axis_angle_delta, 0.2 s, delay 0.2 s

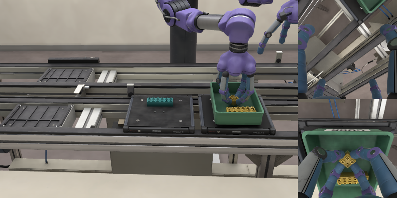R 746 -150 69, 0 0 -100, 93 36 0, 27, tips 0 -23 178, 24 0 178, 0 24 178, -23 0 178. L 732 87 210, 0 0 -100, -37 -93 0, 195, tips 0 110 179, 110 0 179, 0 -110 179, -110 0 179. Camera 1652 -776 652, -83 28 -48, 34 94 -3

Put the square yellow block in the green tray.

right position: 0.0 0.0 -0.6; gripper: 1.2; thumb: 0.0 0.9 -0.5; index: -1.0 0.0 -0.5; middle: 0.1 -1.0 -0.5; ring: 0.8 -0.1 -0.4
left position: 0.0 0.0 0.0
